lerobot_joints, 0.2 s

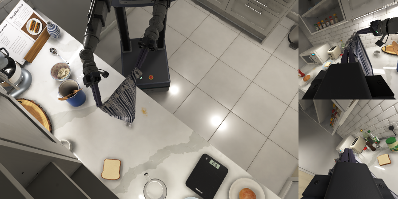R joints 13 81 83 81 -25 -30, 832 -244 435, 98 21 -7, 8 -61 -79, 2. L joints -17 3 12 69 -10 -82, 660 -59 436, 89 -45 -6, -45 -86 -22, 2. Torso joints 872. Camera 1161 -50 1343, -34 3 -94, 9 100 0
{"right_j1.pos": 12.7, "right_j2.pos": 80.7, "right_j3.pos": 82.7, "right_j4.pos": 81.0, "right_j5.pos": -25.2, "right_j6.pos": -29.8, "right_grip.pos": 3, "left_j1.pos": -17.1, "left_j2.pos": 2.9, "left_j3.pos": 12.4, "left_j4.pos": 69.1, "left_j5.pos": -10.3, "left_j6.pos": -82.3, "left_grip.pos": 2, "t1.pos": 871.7}

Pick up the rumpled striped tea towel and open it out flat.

{"right_j1.pos": 12.6, "right_j2.pos": 81.2, "right_j3.pos": 83.2, "right_j4.pos": 78.5, "right_j5.pos": -24.9, "right_j6.pos": -27.5, "right_grip.pos": 0, "left_j1.pos": -17.0, "left_j2.pos": 2.3, "left_j3.pos": 11.7, "left_j4.pos": 64.1, "left_j5.pos": -10.8, "left_j6.pos": -77.4, "left_grip.pos": 0, "t1.pos": 900.0}
